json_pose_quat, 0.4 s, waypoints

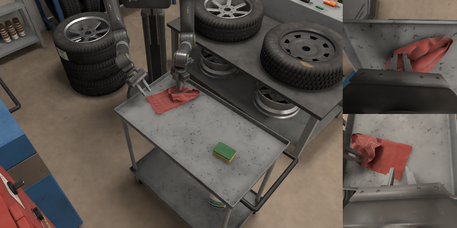R 632 39 861, 28 54 -79, 82 -56 -9, 30. L 530 212 805, 6 -6 -100, 71 70 0, 13. Camera 1772 280 2001, -65 -6 -76, -6 100 -3
{"right": {"position": [0.632, 0.039, 0.861], "rotation": [0.187, -0.844, -0.430, -0.262], "gripper": 0.030}, "left": {"position": [0.530, 0.212, 0.805], "rotation": [0.039, 0.384, 0.922, -0.018], "gripper": 0.013}}

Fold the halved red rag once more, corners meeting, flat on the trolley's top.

{"right": {"position": [0.630, 0.074, 0.826], "rotation": [0.155, -0.825, -0.474, -0.267]}, "left": {"position": [0.530, 0.211, 0.806]}}
